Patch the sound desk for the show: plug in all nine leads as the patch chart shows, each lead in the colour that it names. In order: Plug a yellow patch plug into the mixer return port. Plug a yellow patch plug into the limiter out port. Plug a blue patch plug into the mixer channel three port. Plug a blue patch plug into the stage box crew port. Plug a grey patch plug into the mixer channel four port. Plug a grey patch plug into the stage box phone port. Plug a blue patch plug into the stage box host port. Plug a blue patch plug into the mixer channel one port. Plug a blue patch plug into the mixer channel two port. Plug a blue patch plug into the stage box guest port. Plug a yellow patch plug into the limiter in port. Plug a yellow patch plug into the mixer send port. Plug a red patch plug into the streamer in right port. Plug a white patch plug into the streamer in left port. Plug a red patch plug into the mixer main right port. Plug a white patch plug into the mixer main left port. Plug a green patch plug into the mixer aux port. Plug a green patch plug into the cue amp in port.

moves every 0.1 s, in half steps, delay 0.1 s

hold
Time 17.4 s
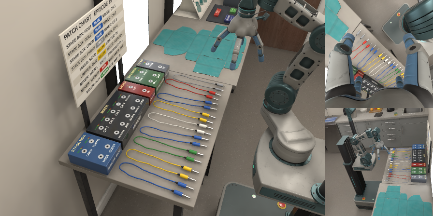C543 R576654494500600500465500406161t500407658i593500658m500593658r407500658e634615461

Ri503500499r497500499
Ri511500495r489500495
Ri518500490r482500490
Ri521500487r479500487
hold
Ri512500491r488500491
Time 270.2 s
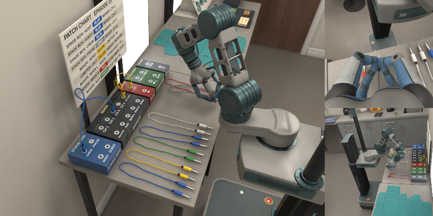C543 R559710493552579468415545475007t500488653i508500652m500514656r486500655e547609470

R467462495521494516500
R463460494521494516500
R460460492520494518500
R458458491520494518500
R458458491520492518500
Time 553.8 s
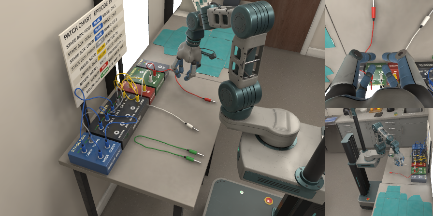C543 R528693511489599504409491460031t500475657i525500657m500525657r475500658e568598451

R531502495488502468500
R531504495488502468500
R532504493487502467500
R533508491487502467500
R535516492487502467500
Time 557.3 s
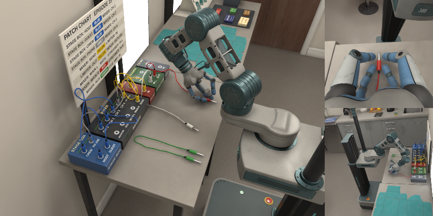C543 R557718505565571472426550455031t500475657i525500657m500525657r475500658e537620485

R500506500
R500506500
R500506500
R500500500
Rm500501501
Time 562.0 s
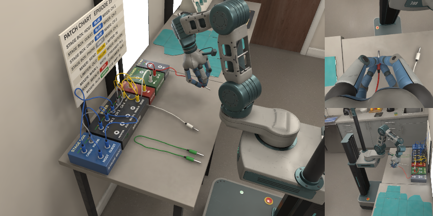C543 R546695504536592484411529466006t500493658i511500658m500518657r481500657e558601461

R458448491510504527500
R458450491511504527500
R457454489511504527500
R453456487510502525500
R446454483510500525500
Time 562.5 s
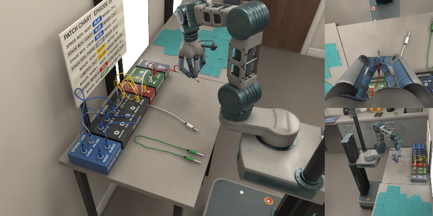C543 R535683502514599493405511470006t500493658i511500658m500518657r481500657e565598450

R440450478512498526500
R437450475512498526500
R433454473512498526500
R429458473512498526500
R430460470512498526500
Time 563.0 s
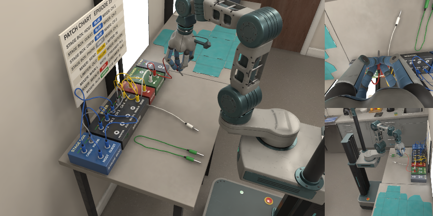C543 R518670496491600505405493470006t500493658i511500658m500518657r481500657e570598438

R432466466512498526500
R437474466512498526500e511502463
R444484465512498526500
R450492461512498526500
R454510456510494525500
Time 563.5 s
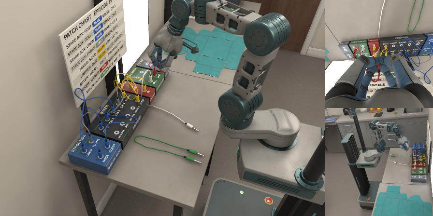C543 R500662487469594516409475466006t500493658i511500658m500518657r481500657e574598429

R458532454510492525500
R460554453510490525500
R465568453510490525500
R468570465510492525500
R474566479510492522500
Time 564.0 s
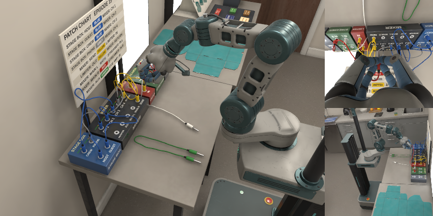C543 R488672475447582521419459457006t500493658i511500658m500518656r481500657e579599421

R481560493508496515500
R485552504505498509500e465494519
R483550508504500506500
R483548508504500506500e453498520
R483546508504500506500
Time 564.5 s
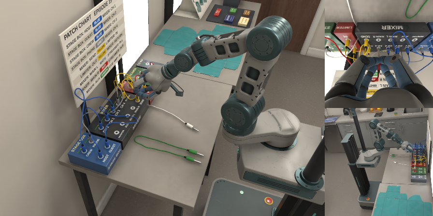C543 R480688473435573524427451452006t500493658i511500658m500518656r481500657e569598426

R484542506504500506500
R489534506e464506516
R493524506501500503500
R497512501
R501504503
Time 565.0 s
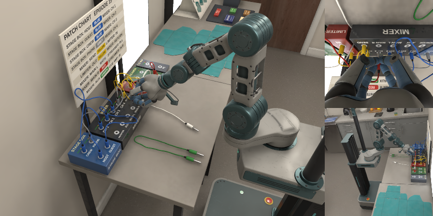C543 R477696474433569525429449451006t500493658i511500658m500518656r481500657e562599430

hold
hold
hold
R499504502
R497508501502500501500
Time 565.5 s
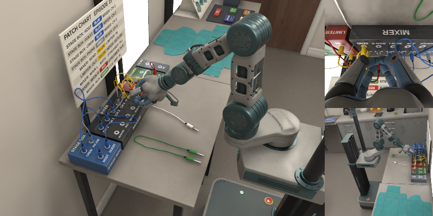C543 R477697474432569525429449451006t500493658i511500658m500518656r481500657e561599431

R497512501
R497514501e487506499
R499512502
R500508500
hold
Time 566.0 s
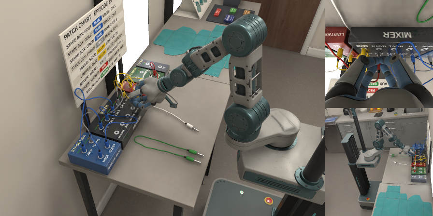C543 R476700475432569526430449450006t500493658i511500658m500518656r481500657e559600432

hold
hold
hold
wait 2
R501502498
R501504498
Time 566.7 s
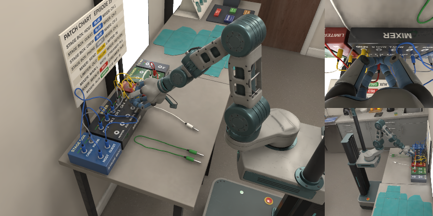C543 R476700475432569526430449450006t500493658i511500658m500518656r481500657e558600432

R500506500e496506494
R500506500
R501508498
R501510503
R501512503
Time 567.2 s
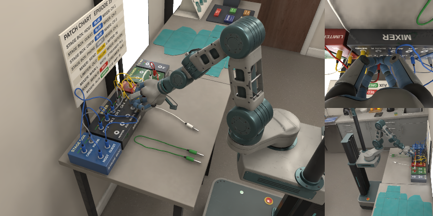C543 R476702474432569526430449450006t500493658i511500658m500517656r481500657e557601431

R500510500
R500510500
R500510500
hold
R500500500500500500500
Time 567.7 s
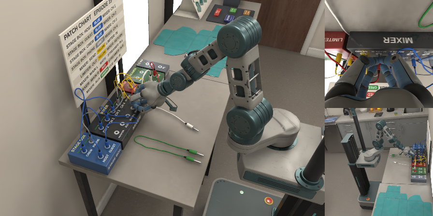C543 R476704475432568526430449450006t500493658i511500658m500517656r481500657e556602433

hold
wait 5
Rt500506496i489500494m500492496r509500496
Rt500497498i498500497m500497498r504500498
Rt500488499i507500499m500503500r499500500
Rt500487501i510500500m500504501r497500501
